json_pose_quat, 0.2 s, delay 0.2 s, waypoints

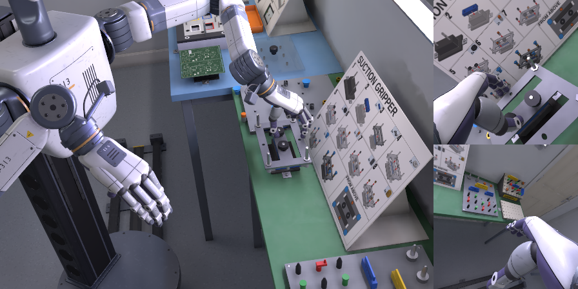R 479 -263 1128, 0 0 -100, 100 0 0, 96, tips 15 -12 123, 21 106 124, 4 106 125, -13 107 122, -28 104 102. L 559 276 899, 1 0 -100, -95 -31 0, 55, tips 26 -15 124, 24 -85 126, 6 -85 125, -10 -40 66, -21 -39 59. Base. Camera 934 -708 1754, -40 65 -64, 89 45 -10
{"right": {"position": [0.479, -0.263, 1.128], "rotation": [0.001, -0.707, -0.707, 0.000], "gripper": 0.096, "thumb": [0.015, -0.012, 0.123], "index": [0.021, 0.106, 0.124], "middle": [0.004, 0.106, 0.125], "ring": [-0.013, 0.107, 0.122], "little": [-0.028, 0.104, 0.102]}, "left": {"position": [0.559, 0.276, 0.899], "rotation": [0.000, 0.809, -0.588, 0.004], "gripper": 0.055, "thumb": [0.026, -0.015, 0.124], "index": [0.024, -0.085, 0.126], "middle": [0.006, -0.085, 0.125], "ring": [-0.010, -0.040, 0.066], "little": [-0.021, -0.039, 0.059]}, "base": [0.000, 0.000, 0.000]}

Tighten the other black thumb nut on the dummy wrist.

{"right": {"position": [0.478, -0.263, 1.129], "rotation": [0.000, -0.707, -0.707, 0.000]}, "left": {"position": [0.531, 0.273, 0.899], "rotation": [0.000, 0.809, -0.588, -0.002], "gripper": 0.041, "thumb": [0.015, -0.023, 0.124], "index": [0.024, -0.077, 0.126], "middle": [0.006, -0.077, 0.125], "ring": [-0.010, -0.039, 0.066], "little": [-0.021, -0.039, 0.058]}, "base": [0.000, 0.000, 0.001]}
